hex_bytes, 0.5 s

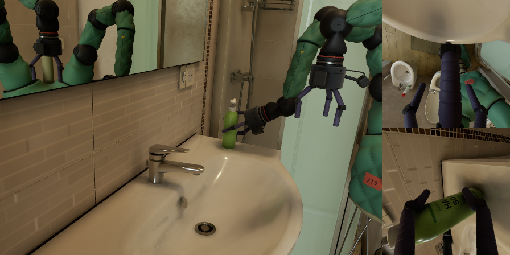R 168 372 1221, -79 50 35, 60 75 28, 73. L 358 216 834, 0 100 0, -38 0 92, 102. Camera 1327, 2 30 96, 100 -6 0

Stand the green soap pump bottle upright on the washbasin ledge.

8038017E3800800800000802803801800800800000
